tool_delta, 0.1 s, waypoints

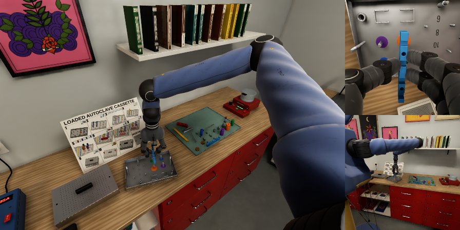R -100 642 551, -4 100 -1, -98 -4 -19, 5, tips 0 -14 176, 15 13 178, -15 14 178. Base. Camera 757, 0 59 81, 100 0 0

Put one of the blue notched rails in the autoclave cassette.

R533552542499500489495t500513494i500490496m500491497 B500500500
